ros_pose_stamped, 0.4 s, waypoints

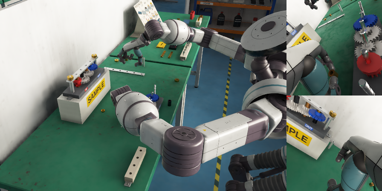R 847 -122 156, 7 0 -100, 100 6 7, 34, tips 24 21 138, 23 96 140, 9 54 92. L 752 188 23, 6 -7 -100, -54 84 -9, 5, tips 24 -38 133, 27 -73 135, 9 -54 86. Base. Camera 265 1194 877, 30 -78 -55, -93 -36 0
right_pose: {position: {x: 0.8475, y: -0.1224, z: 0.1555}, orientation: {x: 0.685, y: 0.727, z: 0.026, w: 0.026}}
right_gripper: {position: 0.0336}
right_thumb: {thumb_x: 0.0236, thumb_y: 0.0211, thumb_z: 0.1380}
right_index: {index_x: 0.0234, index_y: 0.0957, index_z: 0.1402}
right_middle: {middle_x: 0.0087, middle_y: 0.0544, middle_z: 0.0925}
left_pose: {position: {x: 0.7524, y: 0.1885, z: 0.0227}, orientation: {x: -0.283, y: 0.958, z: -0.042, w: 0.016}}
left_gripper: {position: 0.0052}
left_thumb: {thumb_x: 0.0241, thumb_y: -0.0378, thumb_z: 0.1325}
left_index: {index_x: 0.0271, index_y: -0.0727, index_z: 0.1347}
left_middle: {middle_x: 0.0085, middle_y: -0.0540, middle_z: 0.0862}
base: {forward: 0.0000, left: 0.0000, turn_left: 0.000}

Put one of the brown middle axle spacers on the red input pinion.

right_pose: {position: {x: 0.8477, y: -0.1221, z: 0.1548}, orientation: {x: 0.682, y: 0.730, z: 0.026, w: 0.027}}
right_gripper: {position: 0.0340}
right_thumb: {thumb_x: 0.0235, thumb_y: 0.0210, thumb_z: 0.1379}
right_index: {index_x: 0.0237, index_y: 0.0959, index_z: 0.1398}
right_middle: {middle_x: 0.0088, middle_y: 0.0544, middle_z: 0.0918}
left_pose: {position: {x: 0.7521, y: 0.1887, z: 0.0306}, orientation: {x: -0.285, y: 0.957, z: -0.041, w: 0.016}}
left_gripper: {position: 0.0000}
left_thumb: {thumb_x: 0.0249, thumb_y: -0.0431, thumb_z: 0.1306}
left_index: {index_x: 0.0277, index_y: -0.0686, index_z: 0.1328}
left_middle: {middle_x: 0.0085, middle_y: -0.0538, middle_z: 0.0805}
base: {forward: 0.0001, left: 0.0002, turn_left: 0.000}
